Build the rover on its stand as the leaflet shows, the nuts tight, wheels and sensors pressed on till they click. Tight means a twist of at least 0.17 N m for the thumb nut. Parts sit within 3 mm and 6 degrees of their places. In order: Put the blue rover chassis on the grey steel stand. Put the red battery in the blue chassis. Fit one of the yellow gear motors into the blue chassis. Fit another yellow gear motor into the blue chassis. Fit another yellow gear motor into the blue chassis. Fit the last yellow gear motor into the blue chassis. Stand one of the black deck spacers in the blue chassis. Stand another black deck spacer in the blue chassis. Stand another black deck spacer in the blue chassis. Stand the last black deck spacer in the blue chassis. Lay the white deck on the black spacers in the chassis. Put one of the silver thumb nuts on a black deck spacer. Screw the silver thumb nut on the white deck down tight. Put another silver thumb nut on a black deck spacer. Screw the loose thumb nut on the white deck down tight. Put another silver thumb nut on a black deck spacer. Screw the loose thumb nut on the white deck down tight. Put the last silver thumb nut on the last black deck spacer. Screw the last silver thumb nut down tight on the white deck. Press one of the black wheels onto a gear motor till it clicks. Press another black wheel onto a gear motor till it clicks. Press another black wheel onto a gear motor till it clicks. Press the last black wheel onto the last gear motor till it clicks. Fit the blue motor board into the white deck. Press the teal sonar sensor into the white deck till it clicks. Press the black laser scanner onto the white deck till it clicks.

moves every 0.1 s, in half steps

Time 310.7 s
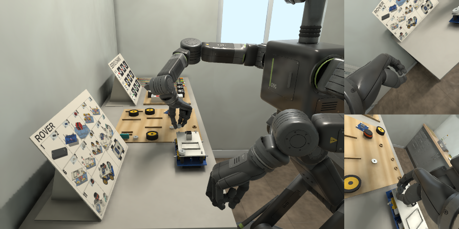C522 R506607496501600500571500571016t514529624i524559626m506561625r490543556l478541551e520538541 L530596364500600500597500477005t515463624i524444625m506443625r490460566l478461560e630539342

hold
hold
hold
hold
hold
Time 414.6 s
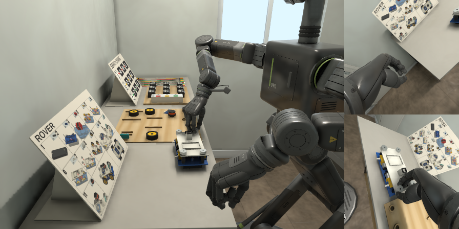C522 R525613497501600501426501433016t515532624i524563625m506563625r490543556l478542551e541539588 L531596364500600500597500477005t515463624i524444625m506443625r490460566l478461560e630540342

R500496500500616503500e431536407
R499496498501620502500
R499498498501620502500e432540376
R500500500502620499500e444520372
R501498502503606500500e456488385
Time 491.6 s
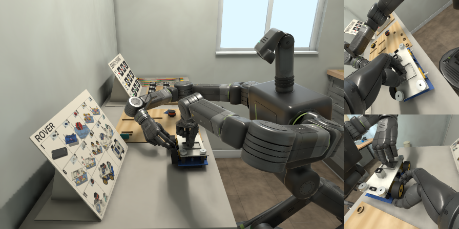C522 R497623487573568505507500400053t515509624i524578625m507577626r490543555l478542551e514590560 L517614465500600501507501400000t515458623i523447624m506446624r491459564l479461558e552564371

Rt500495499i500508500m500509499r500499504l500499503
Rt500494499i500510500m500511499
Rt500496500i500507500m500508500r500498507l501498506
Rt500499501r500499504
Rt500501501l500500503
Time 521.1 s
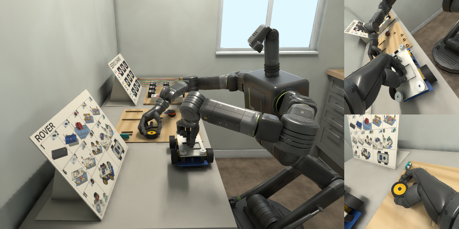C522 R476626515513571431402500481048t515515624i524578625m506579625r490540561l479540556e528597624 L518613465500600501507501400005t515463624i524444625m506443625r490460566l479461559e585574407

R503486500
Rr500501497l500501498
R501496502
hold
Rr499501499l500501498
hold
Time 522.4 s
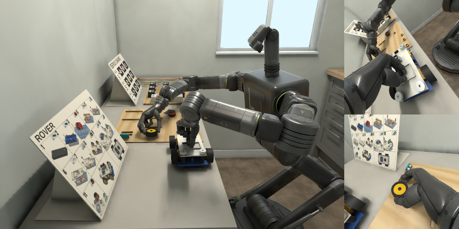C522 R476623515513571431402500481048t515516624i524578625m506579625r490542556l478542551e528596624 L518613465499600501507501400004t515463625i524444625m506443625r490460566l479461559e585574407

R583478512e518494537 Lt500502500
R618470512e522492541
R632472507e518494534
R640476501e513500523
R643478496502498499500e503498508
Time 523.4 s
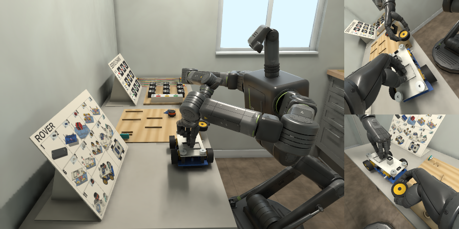C522 R535614513520589459411499454048t515516624i524578625m506579625r490542556l478542551e525585622 L518613465500600501507501400005t515463624i524444625m506443625r490460566l479461559e585574407

R589488472554442531500
R584492471549442538500
R580496469546444543500
R572500465539444548500e505420370
R561506458536444550500e517426371
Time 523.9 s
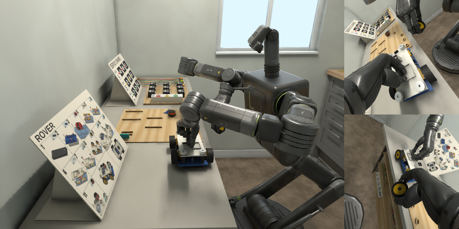C522 R554614506494600503444499417048t515516624i524578625m506579625r490542556l478542551e521565591 L518613465500600501507501400005t515463624i524444625m506443625r490460566l479461559e585574407

R536514452530444555500 Lt499502500
R509522450524444557500
R478528451517444558500 Lt499503501
R453528455512444559500
R434530463507448555500e500496497
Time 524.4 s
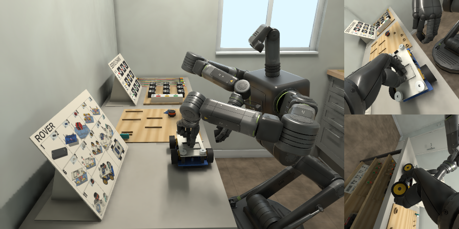C522 R548620494444582506490500401048t515516624i524578625m506579625r490542556l478542551e525556571 L518613465500600501507501400004t515463624i524444625m506443625r490460566l479461559e585574407

R428528469502454549500
R449516483499472531500
R479504496497488512500
R498498501
hold
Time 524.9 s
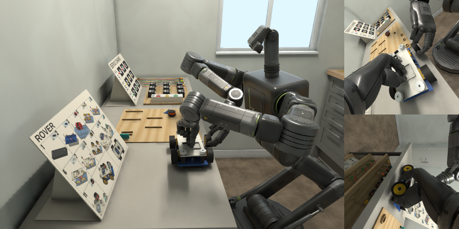C522 R539623490429571495507500400048t515516624i524578625m506579625r490542556l478542551e525557573 L518613465499600501507501400005t515463624i524444625m506443625r490460566l479461559e585575407

hold
R496500501500500503500
R492500499499500506500
R493500500
R496500501 Lt500504501
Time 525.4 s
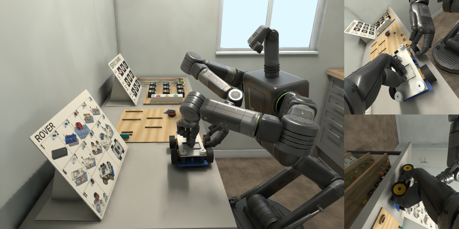C522 R538623490428569495507500400048t515516624i524578625m506579625r490542556l478542551e525557572 L518613465500600501507501400004t515463624i524444625m506443625r490460566l479461559e585575407

R497498502
R494498502
R493498500
R493498500
R493498500
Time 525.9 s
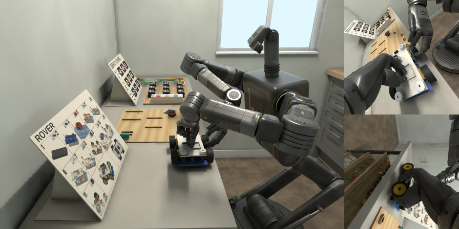C522 R536623490428569495507500400048t515516624i524578625m506579625r490542556l478542551e524557573 L518613465499600501507501400005t515463624i524444625m506443625r490460566l479461559e585575407

R491498502
hold
hold
hold
R494500502
R488500501
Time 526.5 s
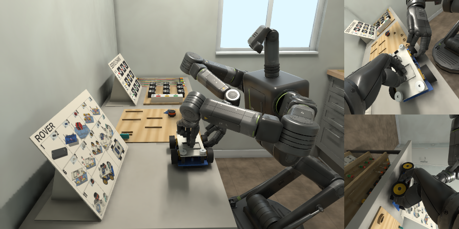C522 R535623490428569495507500400048t515516624i524578625m506579625r490542556l478542551e524558574 L518613465499600501507501400005t515463624i524444625m506443625r490460566l479461559e585575407

R483502501
R480502500
R477504500
R474504500 Lt501504500
R473506501
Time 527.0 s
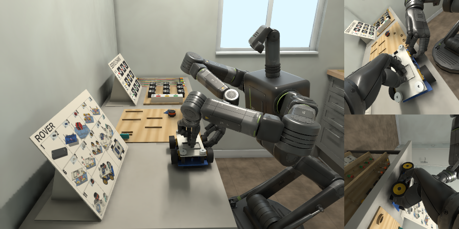C522 R534623489428569494508500400047t517515624i524577625m507577624r490542556l478542551e524558575 L519613465499600501507501400006t515464624i524444625m506443625r490460566l479461559e585575407

R473506501
Lt501503501
R480506500
R487504503e503494498 Lt501502501
R497502502e504496492
R502500503
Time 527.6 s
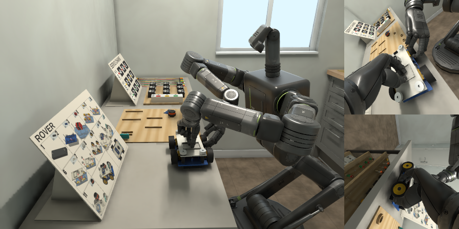C522 R534623489428569494507500400047t517515624i524577625m507577624r490542556l478542551e524557575 L518613465499600501507501400005t516464624i524444625m506443625r490460566l479461559e585574407

R508498504 Lt500502501
R511498504 Lt499502501
R512498503
Lt497503501
R510498503500500500500
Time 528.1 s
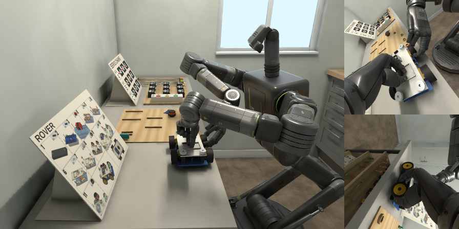C522 R535623490427569495506499400048t515515624i524577625m506578625r490542556l478542551e524557574 L518613465500600501507501400004t516463625i524444625m506443625r490460566l479461559e585574407

hold
Rt505541487r500501500 Lt497503500
hold
R507498502t503522496i499489499m500490498
R504498502t499500500i500499500m500499500r500499500 Lt498503501
R503498500t500499500i500501500m500501500
Rt500499500i500501500m500501500
Rt500499500i500502500m500502500
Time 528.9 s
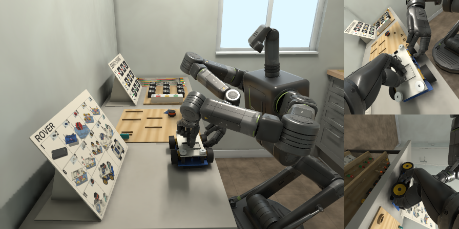C522 R535623489428569495507499400052t514512624i524579625m506579625r490542556l478542551e524557574 L518613465499600501507501400005t514463624i524444625m506443625r490460566l479461559e585574407

Rt500499500i500503500m500503500
Rt501492499i500508500m500508500r500499503l500499503
Ri500509500m500509500r500499504
Rt501495500i500505500m500506500r500497504l501498506 Lt500504500
Rm500501500r500499506
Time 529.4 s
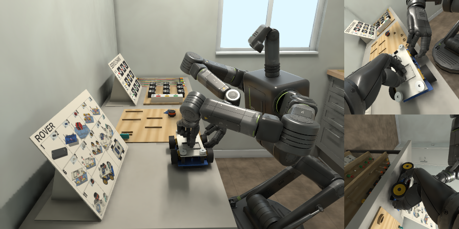C522 R535623489428569495507500400069t515504624i524588625m506589625r490540560l478540554e524557574 L518613465500600501507501400005t514463624i524444625m506443625r490460566l479461559e585574407

Rl500500503
Rt500501500l500500502 Lt500504501
Rr500500502l500500502
R501498504
Lt500503501
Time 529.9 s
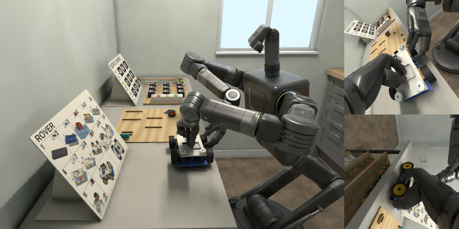C522 R535623490428569495507500400068t515505624i524588625m506588625r490540566l478539559e524557574 L518613465500600501507501400005t515463624i524444625m506443625r490460566l479461559e585574407

hold
Lt501503501
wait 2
R525486503
R545476506
R539478505
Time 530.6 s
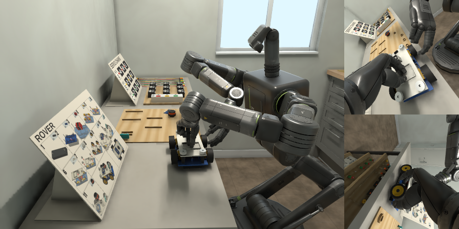C522 R540620490428569495507499400068t515505624i524588625m506588625r490540566l478539559e525556572 L518613465499600501507501400005t515463624i524444625m506443625r490460566l479461559e585574407

R518490504 Lt501503501
hold
hold
hold
Ri500501500m500499500 Lt500503501
Rt500496501i498505501m499489498
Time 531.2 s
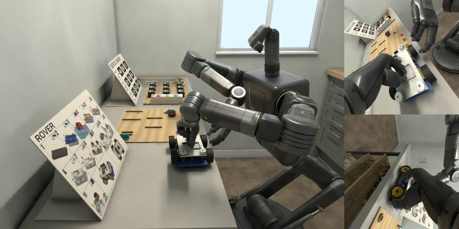C522 R541620490428569495507500400068t515505624i524588625m506588625r490540566l478539559e525555571 L518613465500600501507501400005t516463624i524444625m506443625r490460566l479461559e585574407

Rt500490500i495512500m499467481 Lt499503501
Rt500486499i494514498m500460463
Rt500487498i494511497m501473458
Ri496506498m501488473
hold
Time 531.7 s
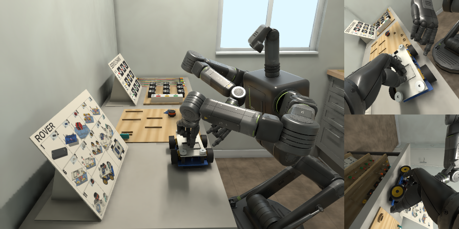C522 R541620490428569495507500400071t515489623i516605624m506545580r490540566l478539559e525555571 L518613465500600501507501400005t515463625i524444625m506443625r490460566l479461559e585574407

Rm500499494
hold
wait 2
Lt499503501
Rt500502501i500497501
R496478511500510497500t500511502i500487502e505480509 Lt499504501
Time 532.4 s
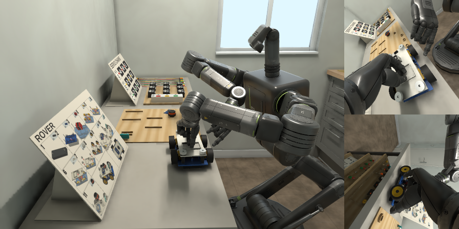C522 R541620490428569495507500400072t515488623i515606623m506544575r490540566l478539559e525555571 L518613465500600501507501400005t515463625i524444625m506443625r490460566l479461559e585574407

R487448525501524492500t500517502i500482502e510462523
R475430552499538486500i500485501e511456547
R462436582497550480500t500509500i500488500e508464569 Lt498504500
R452456605496560478500t500508499i500489500e499480587
R444472614493566478500t500510500i500489500e498492592
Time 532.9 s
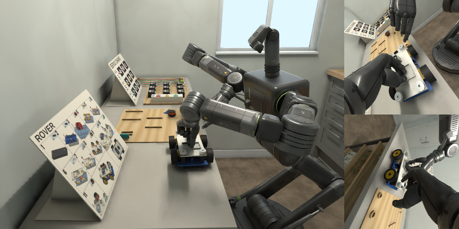C522 R534608506439578516473499404040t515507625i515582626m506544575r490540566l478539559e527547585 L518613465500600501507501400005t515463624i524444625m506443625r490460566l479461559e585574407

R444484617490568477500t500510500i500489500e500502596
R443492620487570477500t500510500i500495500e504512598
R442498621484572477500t500509500i500495500e507520608
R443504622481574479500t500502499i500494499e515524605
R443508622479574483500t501514497i502481495m500500497r500501498l501500499 Lt499504501
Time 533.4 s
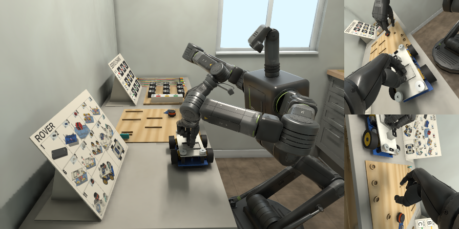C522 R522606533469589532428500431022t515521625i515572626m506544574r490540566l478539559e529551610 L518613465500600501507501400005t515463624i524444625m506443625r490460566l479461559e585574407

R444510624478576484500t500501500i500499500m500499500r500500501l501500500
R442514625476574488500t501512498i501492498m500500499r500500499l500500499
R444516624475574491500t499496501i498510502m500500502r500500501l500500501 Lt500503501
R447520624475570497500i499507501e552542597
R448522623476568498500m500500501
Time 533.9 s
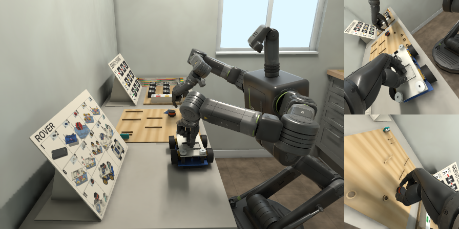C522 R508611566500598520400501494015t515526624i515568625m506544574r490540566l479539559e538562637 L518613465499600501507501400005t515464624i524444625m506443625r490460566l479461559e585574407

R450526622477564503500
R449530620478562504500 Lt500502501
R456534607482554506500
R466536587486544505500
R480528553492528506500
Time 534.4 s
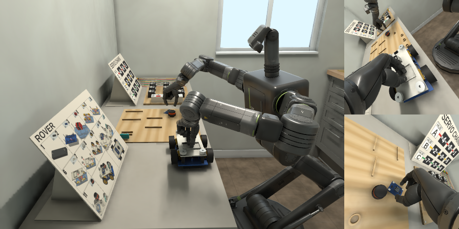C522 R497619593502600501409502542018t515523624i515570625m506544574r490540566l479539560e552573654 L518613465499600501507501400006t515464625i524444625m506443625r490460566l479461559e585574407

Re511504511
R500502503500504503500 Lt500501500
hold
hold
hold
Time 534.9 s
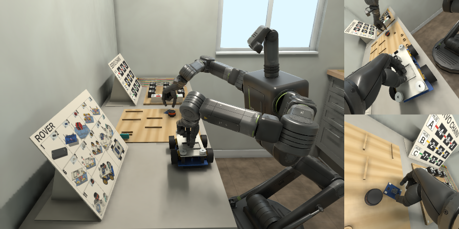C522 R495621596500600500412500547018t515523624i515570625m506544574r490540566l479539560e554574655 L518613465500600501507501400006t515464625i524444625m506443625r490460566l479461559e585575407

Lt500501500
R503496498
hold
hold
R502498499
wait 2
R502514496
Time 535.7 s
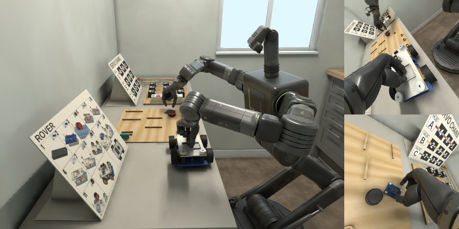C522 R495621595500600500412500547018t515523624i515570625m506544574r490540566l479539560e553574655 L518613465500600501507501400006t515464624i524444625m506443625r490460566l479461559e585575407

R501530492t500503500i499498500 Lt501500500
R502536493t500505500i499496500
R500526497t500505500i500496500
R503514500t500504500i500495500
Rt500504500i500495500
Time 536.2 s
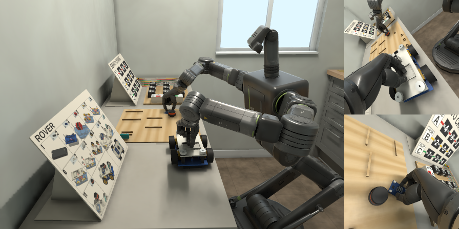C522 R495628594500600500412500547010t515529624i515565625m506543574r490540566l479539560e552576654 L518613465500600501507501400005t515463624i524444625m506443625r490460566l479461559e585575407

Rt500504500i500495500
Rt500504500i501495500
Rt500504500i501495500
Rt500504500i500497500 Lt499500500
Rt500503499i500496499
R502496499t501507497i501492497m500500497r500500498l500500498
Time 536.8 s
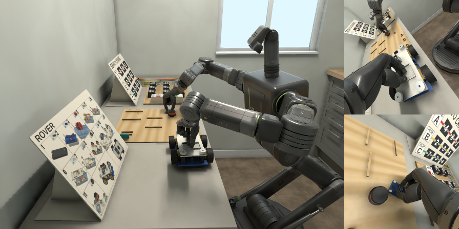C522 R495628594500600500412500547004t515533625i515561626m506543574r490540566l479539560e552576654 L518613465500600501507501400005t515463624i524444625m506443625r490460566l479461559e585575407

R500484500t501511496i502488496r500500497
R500474500i502490496m500500497l501500497
R501476502i502490497m500500497r500500497
R503488500t501511497m500500497r500500497l501501498 Lt500499500
Rm500500497r500500497l500500498
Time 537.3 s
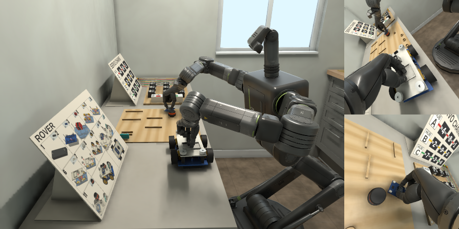C522 R495624594500600500412500547003t515533624i516559625m506544570r490540562l479540556e552575654 L518613465500600501507501400005t515463624i524444625m506443625r490460566l479461559e585575407

hold
Ri501489496m500500497r500500497l500500498
R494478499502494503500 L503484500
R482444496505484509500m500500497r500501498l500501498 L503460500
R478414474507472515500e495472494 L509442485500494500500t500501500
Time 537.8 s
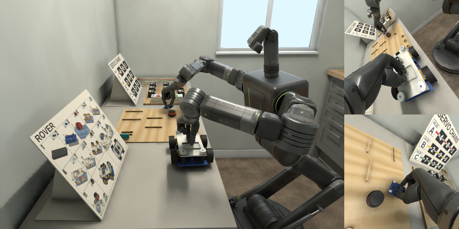C522 R493618594497600502409496541003t515533624i516559625m506544565r491541558l479540553e552574654 L518609465499600501507501400004t515462624i524444625m506443625r490460566l479461559e585574407

R488402439507464520500m500501497r499501498l500501498e483460478 L521442456500482500500
R505408405505458519500e469456463 L536452419500466500500
R521420383503456518500e463454455 L550464388500454500500
R530430376501452512500r500502499l500501499 L556470373500446500500
R535438375500448510500 L558476369497440500500
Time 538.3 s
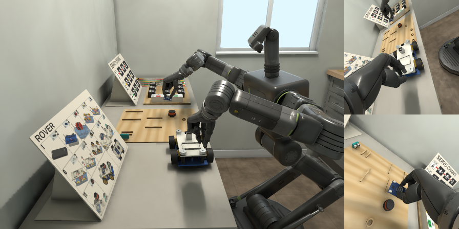C522 R495598568482598501402482504004t515533624i516559625m506545563r490542556l478542551e546563646 L528599441499600501541501409005t515463624i524444625m506443625r490460566l479461559e603573400

R536444376498446507500 L558478372499440498500
R539450377498444504500e467466444 L558480372499442498500
R540452375498442501500e468468442 L554484380499448498500
R542456371497440500500e468472439 L547490398497458500500
R542462371499440498500e466478433 L533494432499472498500
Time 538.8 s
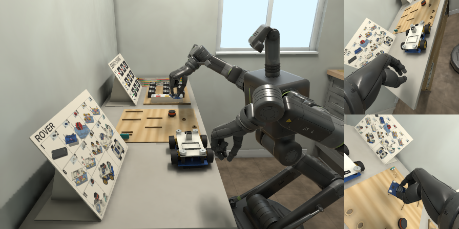C522 R504586536482598491412480457004t515533624i516559625m506545563r490543556l478542551e537555632 L541596412500600500576500435005t515464624i524444625m506443625r490460566l479461559e626579397

R541466373500440497500e464484427 L515496471
R538472372500438497500e464488417 L504496495
R535480369501438494500e465492408
R534492368505438494500
R532506364508438494500
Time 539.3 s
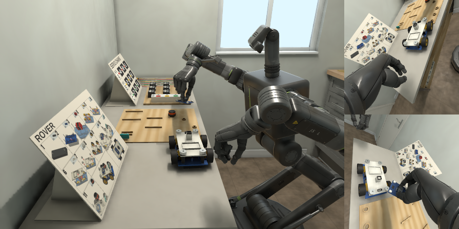C522 R514581502492599488445486418004t515533624i516559625m506545563r490543556l478542551e528552609 L542596409500600500578500437005t515464624i524444625m506443625r490460566l479461559e628580397

R529522364508438494500
R524542370509440495500
R517564381512444496500e483552369
R509584394513446497500e493558376
R504598414512452499500e499566394
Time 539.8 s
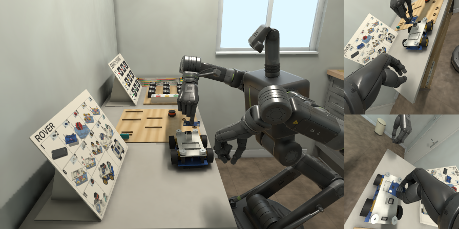C522 R519595472500600497491497400004t515533624i516559625m506545563r490543556l478542551e522562577 L542596409500600500578500437005t515464624i524444625m506443625r490460566l479461559e628579397

R501604439507460500500e501572419
R497580467504474499500e502554453
R499542488e501528479
R500510500500496500500e501510492
hold
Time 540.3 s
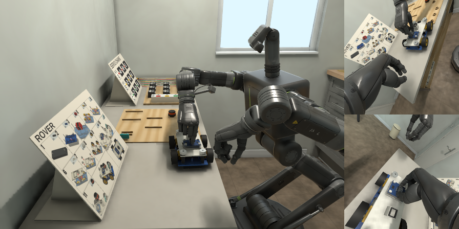C522 R518609465501600500507500400004t515533624i516559625m506545563r490543556l478542551e522572566 L542596410500600500578500437005t515464624i524444625m506443625r490460566l479461559e628579397

hold
R498502504497502502500
R496506505495504504500
R498506507
R501502504
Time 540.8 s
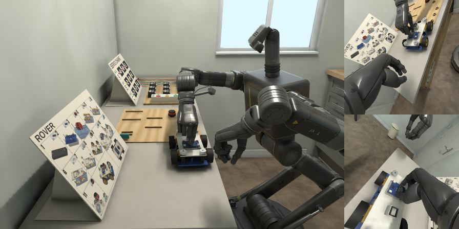C522 R518610466499600498506498400004t515533624i516559625m506545563r490543556l478542551e522573568 L542596410500600500578500437005t515464624i524444625m506443625r490460566l479461559e628579397

R500502503
R501506502
R501506502
R502506503
R502506503
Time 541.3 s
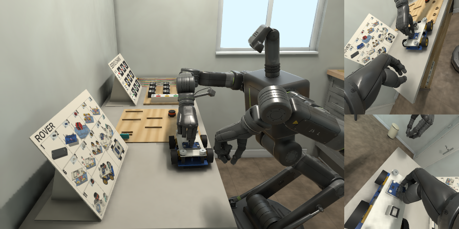C522 R518612466499600498506498400004t515533624i516559625m506545563r490543556l478542551e522574568 L542596409500600500578500437005t515464624i524444625m506443625r490460566l479461559e628579397

R502510503
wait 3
R500504503t501505499i501495499
R500502503t500501500i500500501
Rt500499500i500501500
Rt500498500i500502500
